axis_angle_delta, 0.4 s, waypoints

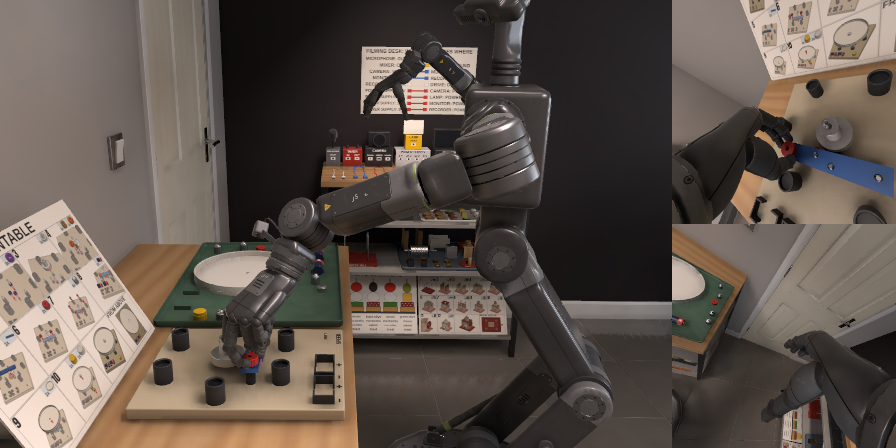R 304 -329 354, 0 0 -100, 100 0 0, 96, tips 15 -12 123, 21 106 124, 4 106 125, -13 107 122, -28 104 102. L 360 618 72, 0 0 -100, -55 -84 0, 16, tips 15 -30 124, 24 -62 125, 6 -61 125, -10 -43 56, -22 -41 51. Base. Camera 40 1368 524, 23 -93 -28, -97 -24 1

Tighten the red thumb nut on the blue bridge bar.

right position: 0.0 0.0 0.0
left position: 0.0 0.0 0.0; rotation: 0.00 0.00 -1.00 18.0; gripper: 0.2; thumb: 0.2 -2.9 -1.2; index: -0.3 1.5 -0.6; middle: -0.1 1.3 -0.6; ring: 0.0 0.0 0.0; little: 0.0 0.0 0.0
base: 0.0 0.0 0.0
